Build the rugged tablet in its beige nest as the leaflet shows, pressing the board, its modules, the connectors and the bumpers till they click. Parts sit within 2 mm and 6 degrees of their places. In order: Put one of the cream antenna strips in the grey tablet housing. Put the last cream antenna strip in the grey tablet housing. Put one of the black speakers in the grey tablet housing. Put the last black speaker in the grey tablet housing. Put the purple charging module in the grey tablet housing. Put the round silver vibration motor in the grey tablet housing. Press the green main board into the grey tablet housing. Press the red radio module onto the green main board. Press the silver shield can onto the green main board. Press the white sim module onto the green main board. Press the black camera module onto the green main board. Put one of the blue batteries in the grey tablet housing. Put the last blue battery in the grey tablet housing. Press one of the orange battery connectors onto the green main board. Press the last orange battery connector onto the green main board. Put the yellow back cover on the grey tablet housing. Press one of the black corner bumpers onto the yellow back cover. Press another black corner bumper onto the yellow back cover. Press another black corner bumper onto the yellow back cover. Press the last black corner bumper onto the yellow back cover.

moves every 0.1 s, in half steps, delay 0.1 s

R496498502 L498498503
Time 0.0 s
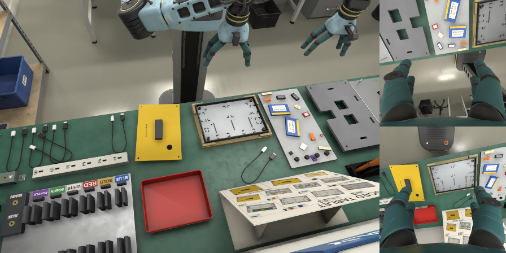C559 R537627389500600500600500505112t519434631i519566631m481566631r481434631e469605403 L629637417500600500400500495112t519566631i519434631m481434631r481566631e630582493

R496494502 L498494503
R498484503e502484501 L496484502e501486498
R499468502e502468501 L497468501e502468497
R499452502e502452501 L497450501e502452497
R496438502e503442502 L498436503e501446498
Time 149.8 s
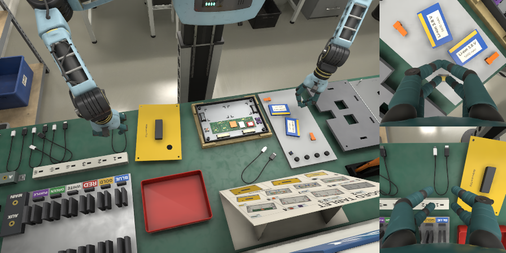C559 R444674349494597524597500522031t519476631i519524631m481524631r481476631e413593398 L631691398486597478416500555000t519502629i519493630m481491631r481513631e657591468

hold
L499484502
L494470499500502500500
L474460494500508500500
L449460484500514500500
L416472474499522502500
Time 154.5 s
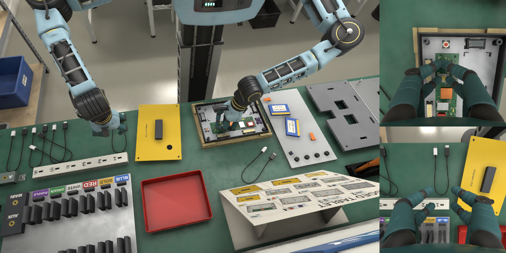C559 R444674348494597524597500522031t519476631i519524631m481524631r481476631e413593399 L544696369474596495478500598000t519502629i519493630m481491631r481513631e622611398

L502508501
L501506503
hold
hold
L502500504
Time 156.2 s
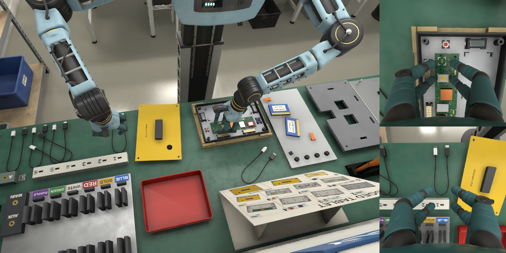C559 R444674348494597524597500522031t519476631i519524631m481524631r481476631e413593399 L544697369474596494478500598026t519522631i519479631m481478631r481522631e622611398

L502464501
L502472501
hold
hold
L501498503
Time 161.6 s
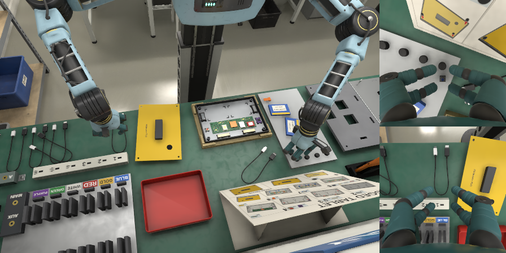C559 R444674349494597524597500522031t519476631i519524631m481524631r481476631e413593399 L616699340514597478415500447018t519517609i519483609m481483609r481517609e640610413

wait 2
L502514501
L502530501e487508490
L502536501
L499532502
L501524503
L501516503
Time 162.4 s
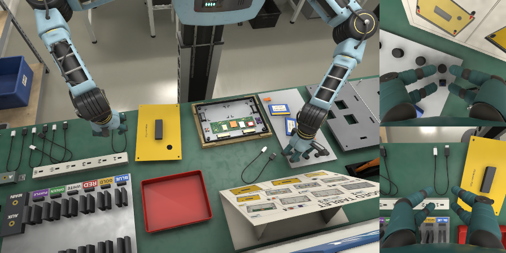C559 R444674348494597524597500522031t519476631i519524631m481524631r481476631e413593399 L616704340514597478415500447018t519517609i519483609m481483609r481517609e638612411

L501510503
hold
hold
Lt500495500i500505500m500505500r500495500
hold
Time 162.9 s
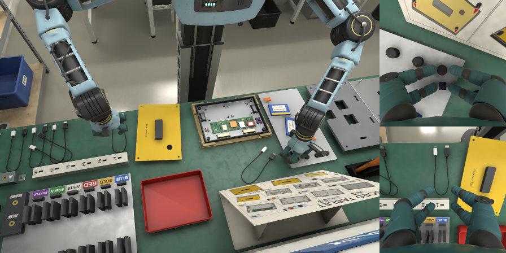C559 R444674349494597524597500522031t519476631i519524631m481524631r481476631e413593399 L616706340514597478415500447018t519517609i519483609m481483609r481517609e637613411

Lt500495500i500505500m500505500r500495500
Lt500495500i500505500m500505500r500495500
Lt500495500i500505500m500505500r500495500
Lt500495500i500505500m500499500r500501500
Lt500495500i500505500m500499500r500501500
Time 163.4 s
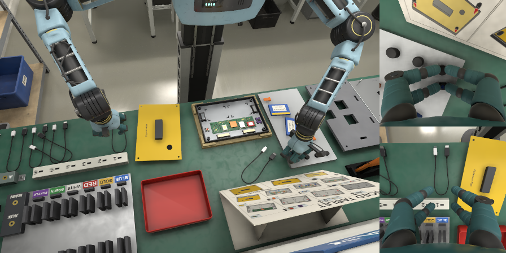C559 R444674349494597524597500522031t519476631i519524631m481524631r481476631e413593399 L616706340514597478415500447003t519510609i519490609m481489610r481511609e637613411

Lt500499499i500501499m500502499r500498499
Lt500499498i500503497m500506497r500494497
hold
Lt500498498i500504497m500506497r500494497
Li500503498
Lt500498499i500503498m500506497
Lt500497499i500504498r500494497
Lt500497498i500504497m500507496r500493496
Lt500497498i500505497
Li500505496m500508495r500492495
Lt500496498i500506496m500509495r500491495
Lt500496497i500506495m500509494r500491494
Li500507495m500510494r500490494
Lm500511493r500490493
Lt500495496i500508494m500511492r500489492
Lm500512492
L502500501i500508493
L501494503
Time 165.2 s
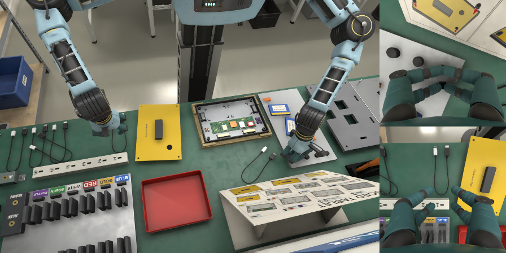C559 R444674349494597524597500522031t519476631i519524631m481524631r481476631e413593399 L616706340514597478415500447000t519505608i519494608m481490609r481510609e637613411

L501484503
L502468501i500508494m500512491r500488491
L501458503
L501456503
L501460503
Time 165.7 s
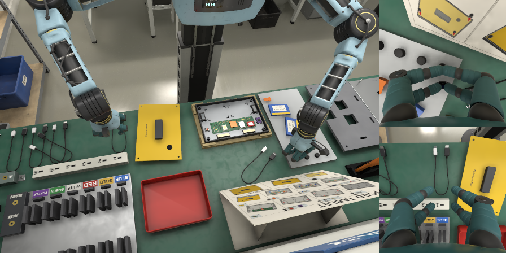C559 R444674348494597524597500522031t519476631i519524631m481524631r481476631e413593399 L616702340514597478415500447000t519505607i519495607m481490610r481510609e639611412

L499474502
hold
L502494501
hold
hold
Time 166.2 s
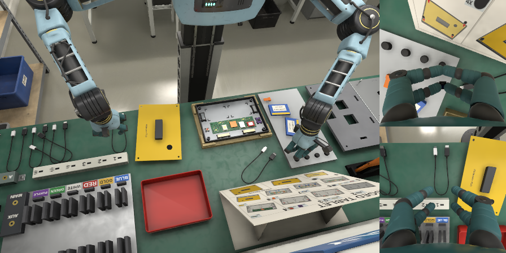C559 R444674348494597524597500522031t519476631i519524631m481524631r481476631e413593399 L616697340514597478415500447000t519505607i519495607m481490610r481510609e640609413

hold
L499484502
L496466502
L488444505500502500500
L473432510500504500500
L448440518500508500500
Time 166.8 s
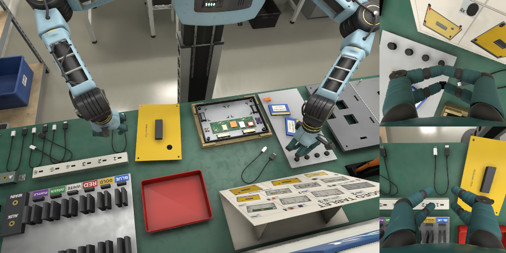C559 R444674348494597524597500522031t519476631i519524631m481524631r481476631e413593399 L615691340514596477415500448000t519505607i519495607m481490610r481510609e642607413

L422460526502510501500
L403478531502512501500
L395490533502514501500
L392496534500514500500
L392500534500514500500
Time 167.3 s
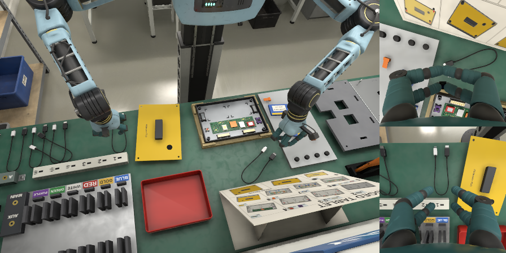C559 R444674349494597524597500522031t519476631i519524631m481524631r481476631e413593399 L597684345512597477411500455000t519505607i519495607m481490610r481510609e641605411

L392500534500514500500e459510462
L392500534502514501500e453508458
L392498534502514501500
L392498534500514500500
L394500535500514500500
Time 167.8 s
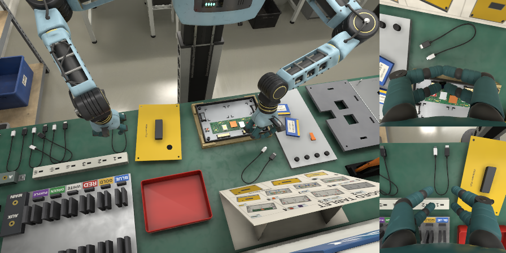C559 R444674348494597524597500522031t519476631i519524631m481524631r481476631e413593399 L574684352510597476407500464000t519505607i519495607m481490610r481510609e632607404

L394500535499514502500
L394500535499514502500
L394502535501514503500
L399514534500514500500
L408532530500514500500
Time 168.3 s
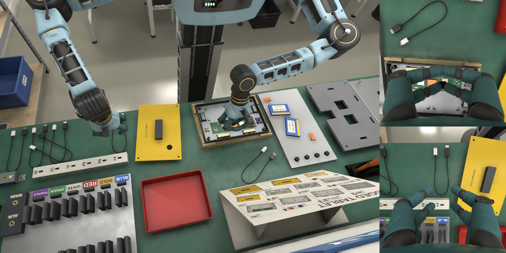C559 R444674349494597524597500522031t519476631i519524631m481524631r481476631e413593399 L551684359507597475404500473000t519505607i519495607m481490610r481510609e619611396

L434556522
L460572516
L483570509499502502500
L497558505
L501536503
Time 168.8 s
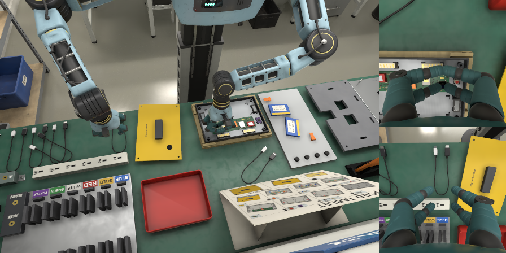C559 R444674348494597524597500522031t519476631i519524631m481524631r481476631e413593399 L539696362506597475402501479000t519505607i519495607m481490610r481510609e606618395

hold
hold
hold
hold
hold
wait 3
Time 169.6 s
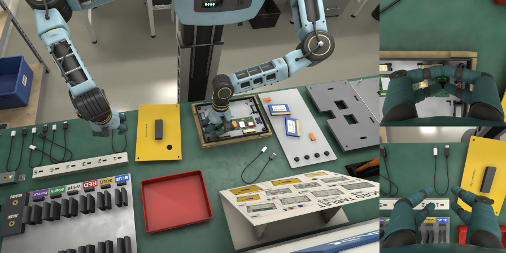C559 R444674349494597524597500522031t519476631i519524631m481524631r481476631e413593399 L539700362506597475402500479000t519505607i519495607m481490610r481510609e605620395

L503498502
hold
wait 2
L502504501
L504506500500498500500
L504508500
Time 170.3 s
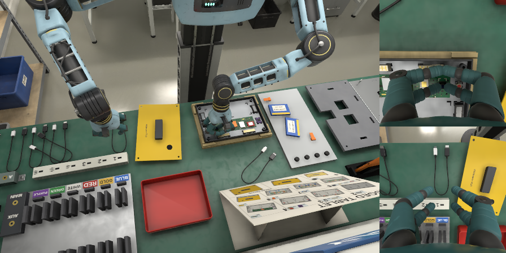C559 R444674349494597524597500522031t519476631i519524631m481524631r481476631e413593399 L540700362506597475402500479000t519505607i519495607m481490610r481510609e606620396

L503508502
L503508502
L501508503
L501506503
L501506503
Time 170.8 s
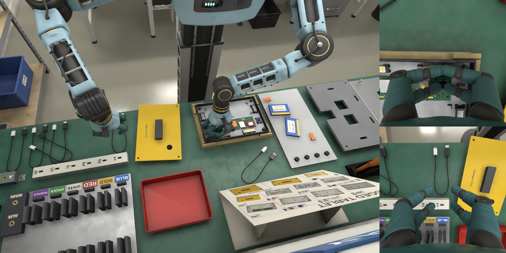C559 R444674349494597524597500522031t519476631i519524631m481524631r481476631e413593399 L540702362506597475402500478000t519505607i519495607m481490610r481510609e605621396

L502506501
L502506501
hold
hold
hold
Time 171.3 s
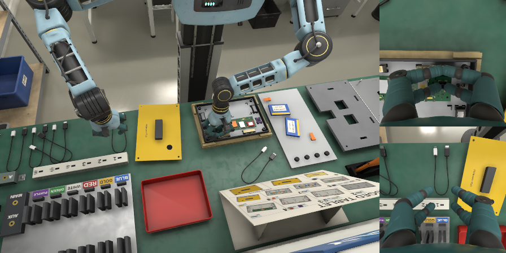C559 R444674349494597524597500522031t519476631i519524631m481524631r481476631e413593399 L540703362506597475402500478000t519505607i519495607m481490609r481510609e605621396

L503500499t500494495i500510492m500514489r500486489
L503498499t500492493i500513489m500516486r500483486
Lt500496496i500508493m500512490r500488490
Lt500505500i500497499m500502496r500498496
Lt500511502i500489502m500494500r500506500
Lt500510502i500489502m500493500r500507500
Lm500492501r500507501
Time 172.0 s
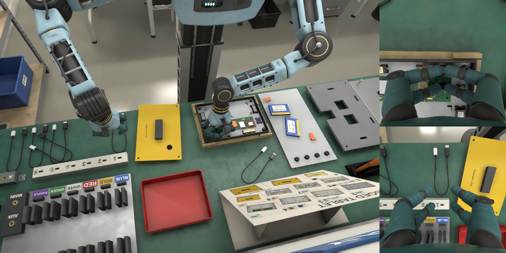C559 R444674348494597524597500522031t519476631i519524631m481524631r481476631e413593399 L540703362506597475402500478006t519512608i519490608m481488608r481512608e605621396

L502498504m500496501r500503501
Lm500499500r500501500
L502496504
L502488501
L502478501
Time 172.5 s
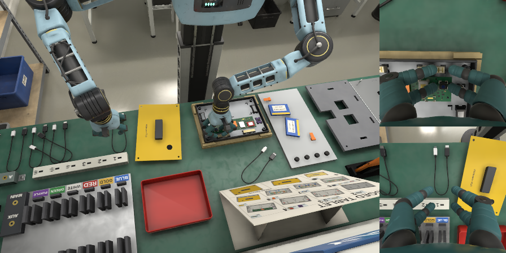C559 R444674349494597524597500522031t519476631i519524631m481524631r481476631e413593399 L540702362506597475402500478016t519516609i519484609m481483609r481517609e605621396

L501464503
L501452503
L501448503
L502452501
L502468501
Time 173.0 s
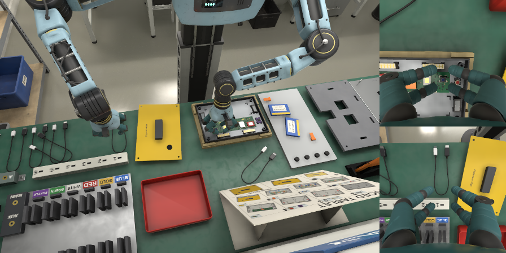C559 R444674348494597524597500522031t519476631i519524631m481524631r481476631e413593399 L540695362506597475402500478016t519516609i519484609m481483609r481517609e607618395

L501484503
hold
hold
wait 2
Lt500506507i500494507m500495507r500505507
Lt500520519i500479519m500480519r500520519
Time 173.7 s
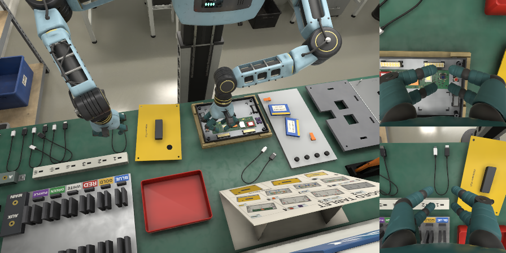C559 R444674349494597524597500522031t519476631i519524631m481524631r481476631e413593399 L540691362506597475402500478017t519516609i519483609m481483609r481517609e608616394

Lt500536522i500462522m500462522r500538522
Lt500541513i500461515m500461515r500539515
Lt500528504i500468505m500468505r500532505
Lt500515499
hold
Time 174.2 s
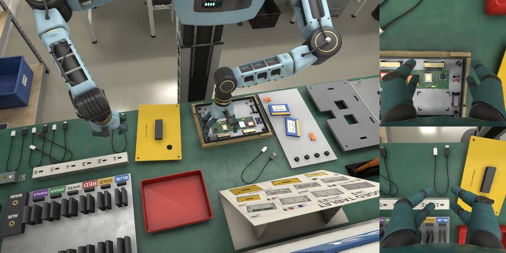C559 R444674348494597524597500522031t519476631i519524631m481524631r481476631e413593399 L540691362506597475402500478107t519562631i519439632m481439632r481561632e608616394

hold
L503480502
L510464503502502501500t500496500i500505500m500504500r500496500
L534456506503504502500t500490503i500515504m500514504r500486504
L560460512505508503500t500495500i500505500m500504500r500496500
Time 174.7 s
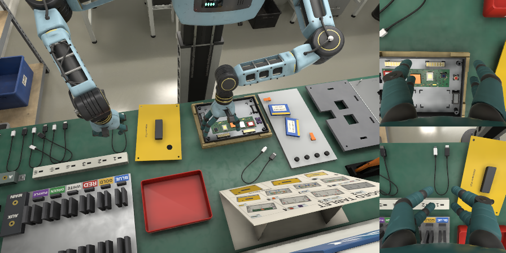C559 R444674348494597524597500522031t519476631i519524631m481524631r481476631e413593399 L541688362506597475402500478111t519563631i519437631m481436631r481564631e609615394

L593474515508512502500t500493500i500506500m500506500r500494500
L616488519511516502500t500492501i500513502m500512502r500487502
L629496522512518500500t500498500i500501499m500500499r500499499
L633498522513518501500t500491499i500508498m500507498r500493498
L632500524513518501500r500496498
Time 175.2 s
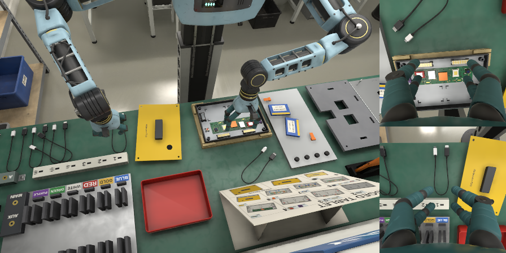C559 R444674348494597524597500522031t519476631i519524631m481524631r481476631e413593399 L562684365502598481401500488089t519554632i519448633m481447633r481552633e627609401

L633500522513518501500t500491499i500508499m500507499r500492499
L635500523512518500500t500490500i500510500m500510500r500490500
L635500523513518498500t500495500i500505500m500510500r500490500
L633500522513518498500t500495500i500505500m500504500r500496500
L633500522513518498500i500503500m500504500r500496500e546466571
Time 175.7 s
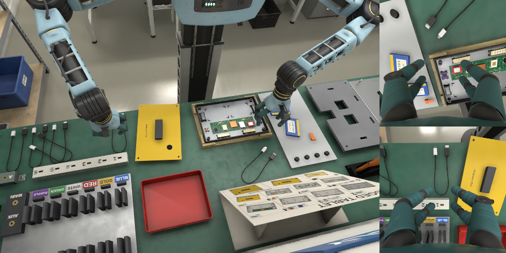C559 R444674349494597524598500522031t519476631i519524631m481524631r481476631e413593399 L590684370499599489400500502066t519540631i519458631m481459632r481541632e646602417

L631500521513518498500t500494499i500510499m500508499r500492499
L627502521513518498500t500487498i500521497m500520497r500480497
L609518520510516499500t500501500i500499500m500501500r500500499
L586536516508512498500i500494500r500505500
L552548510t500507501i500490501m500491501r500510501
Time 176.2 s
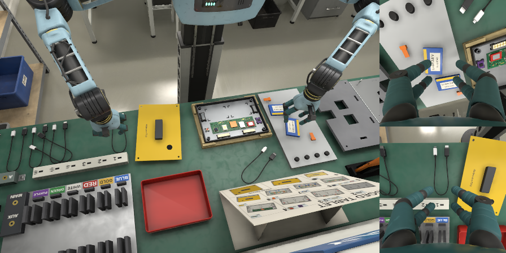C559 R444674349494597524597500522031t519476631i519524631m481524631r481476631e413593399 L615685374499600498401499515048t519534631i519469630m481469631r481531630e654597432

L525548505
L508534502
hold
L500506504500500500500
hold
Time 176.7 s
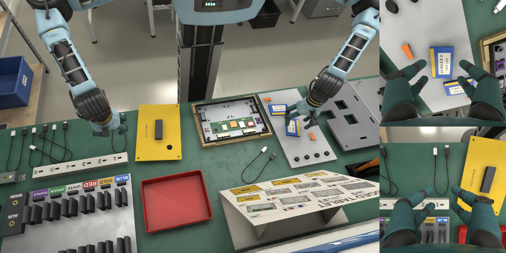C559 R444674348494597524597500522031t519476631i519524631m481524631r481476631e413593399 L620693374500600500401500517060t519538631i519462631m481462631r481538631e654599432

hold
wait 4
L497500501
hold
hold
hold
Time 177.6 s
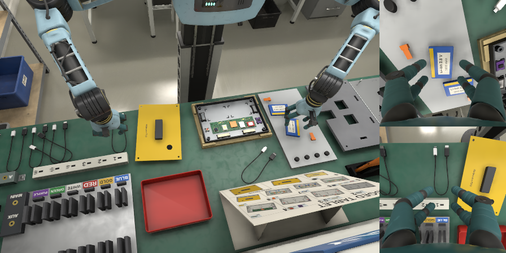C559 R444674349494597524597500522031t519476631i519524631m481524631r481476631e413593399 L620693375500600500401500517060t519538631i519462631m481462631r481538631e654599432

L502498501
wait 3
L502514504500498500500
L507530504500496500500
L507536504
L503532502
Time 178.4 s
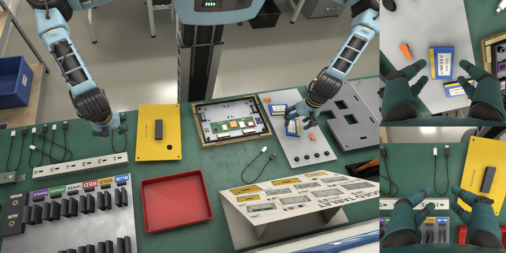C559 R444674349494597524597500522031t519476631i519524631m481524631r481476631e413593399 L621695375500600500401500516060t519538631i519462631m481462631r481538631e653600431

L501524503
L499514502t500494500i500506500m500506500r500494500
L501508503t500488500i500512500m500512500r500488500
L501504503t500488500i500512500m500512500r500488500
Lt500497499i500505499m500505499r500495499
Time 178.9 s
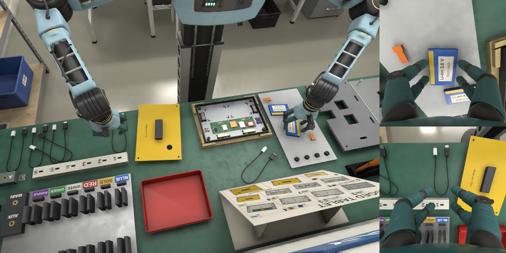C559 R444674349494597524597500522031t519476631i519524631m481524631r481476631e413593399 L621700375500600500401500515050t519533631i519467631m481466631r481534631e652602430

Lt500486496i500522494m500522494r500478494
Lt500475490i500537483m500537483r500463483
Lt500469486i500544475m500544475r500456475
Lt500469487i500543476m500543476r500457476
Lt500515506i500483506m500500501r500497500
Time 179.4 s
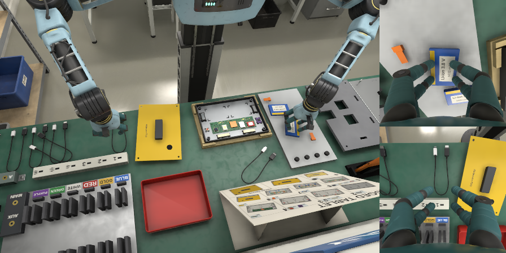C559 R444674349494597524597500522031t519476631i519524631m481524631r481476631e413593399 L621700375500600500401500515001t519509625i519492625m481476630r481527631e652602430

Lr500496501
Lr500495500
Lr500495500
Lt500502501r500495499
Li500498501m500502500r500494499
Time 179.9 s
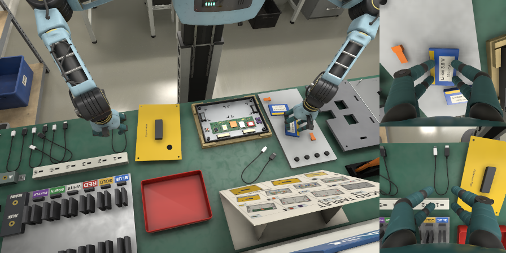C559 R444674349494597524597500522031t519476631i519524631m481524631r481476631e413593399 L621700375500600500401500515029t519523630i519478630m481474631r481527632e652602430

Lt500501501i500498501
Lr500494499
Li500498501
Lm500503499r500493498
L502494501t500502500i500498501m500504499
L502486501
L502470501r500493498
L501458503m500506499
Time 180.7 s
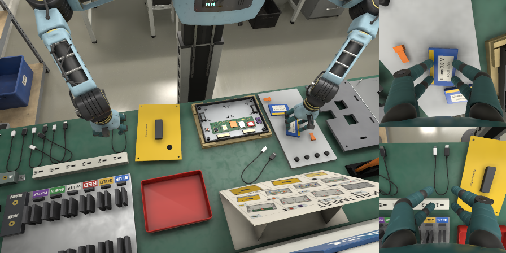C559 R444674348494597524597500522031t519476631i519524631m481524631r481476631e413593399 L621699375500600500401500515034t519525631i519475632m481473632r481525631e653602430

L498456503t500499500i500501500m500503499r500498500
L501460503i500501499m500499500r500503501
L499474502r500504501
hold
hold
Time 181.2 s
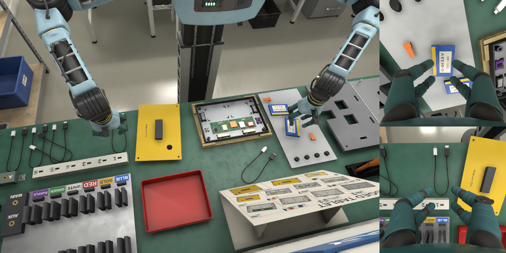C559 R444674349494597524598500522031t519476631i519524631m481524631r481476631e413593399 L621692375500600500401500515032t519524631i519476631m481477631r481522631e654599433

hold
L501494503t500506500i500494500m500494500r500507500
L501492503
L501502503t500513500i500486500m500486500r500514500
L501518503i500489500
L499520502
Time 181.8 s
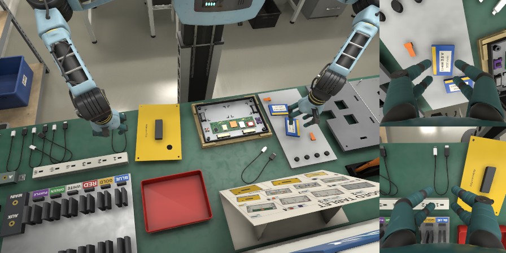C559 R444674349494597524597500522031t519476631i519524631m481524631r481476631e413593399 L621690375500600500401500515045t519531631i519470631m481470631r481530631e654598433

hold
hold
L501500503
hold
hold
hold
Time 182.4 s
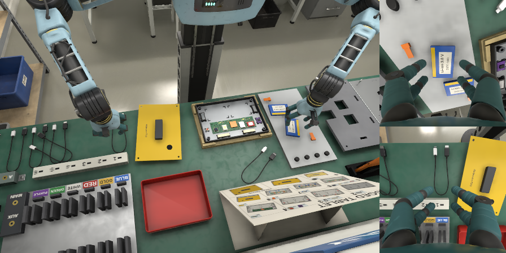C559 R444674349494597524597500522031t519476631i519524631m481524631r481476631e413593399 L621693375500600500401500515060t519538631i519462631m481462631r481538631e654600433

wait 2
L501514503
L499530502
L499538502
L499534502e491512483
L502526501e495502488
L501516503
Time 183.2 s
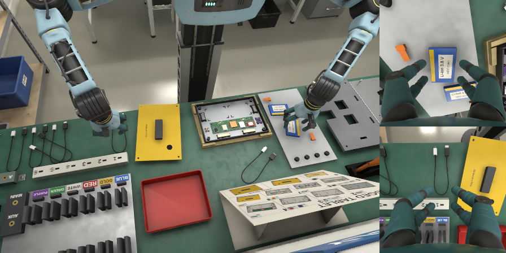C559 R444674349494597524597500522031t519476631i519524631m481524631r481476631e413593399 L621698375500600500401500515060t519538631i519462631m481462631r481538631e653602431

L499508502
L499504502
hold
hold
hold
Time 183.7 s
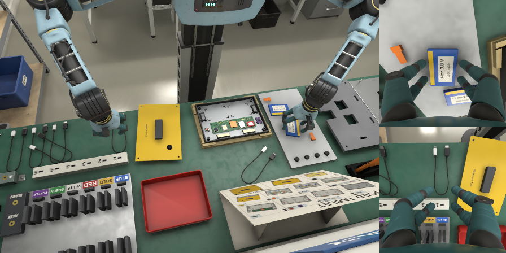C559 R444674349494597524597500522031t519476631i519524631m481524631r481476631e413593399 L621701375500600500401500515060t519538631i519462631m481462631r481538631e652602429

Lt500488500i500512500m500512500r500488500
hold
Lt500488500i500512500m500512500r500488500
Lt500496499i500507499m500508499r500493499
Lt500493498i500511498m500512498r500489498
Lt500492498i500512497m500512497r500489497
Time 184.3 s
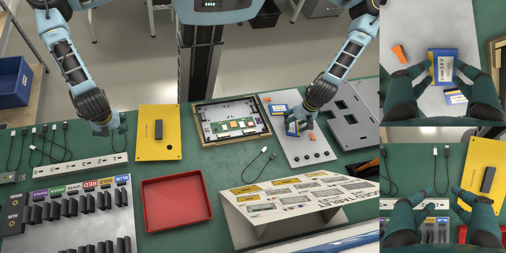C559 R444674349494597524597500522031t519476631i519524631m481524631r481476631e413593399 L621700375500600500401500515037t519526631i519473631m481472631r481527631e652602429

Li500513497m500512497r500488497
Lt500491498i500514497m500514497r500487497
Lt500490498i500515496m500515496r500485496
Lt500489497i500517495m500517495r500484495
L501500503t500488497i500518495m500518495r500483495
L501494503t500487496i500519494m500519494r500481494
L501486503t500486496i500521494m500521494r500480494
L501470503t500485496i500522493m500522493r500479493
L501458503i500523492m500523492r500477492
L501454503t500484495i500525492m500525492r500476492
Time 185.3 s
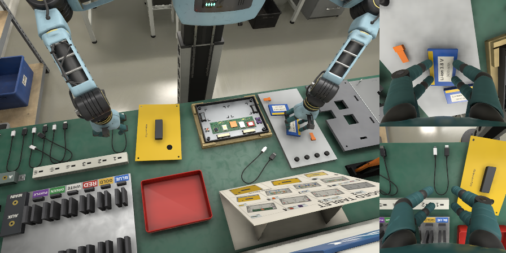C559 R444674348494597524597500522031t519476631i519524631m481524631r481476631e413593399 L621699375500600500401500515036t519526631i519474631m481474631r481526631e653601430

L501460503t500483495i500526491m500526491r500475491
L499472502t500482494i500527490m500527490r500474490
Lt500481494i500528489m500528489r500473490
Li500530489m500529489r500471489
Lt500480493i500531488m500531488r500470488
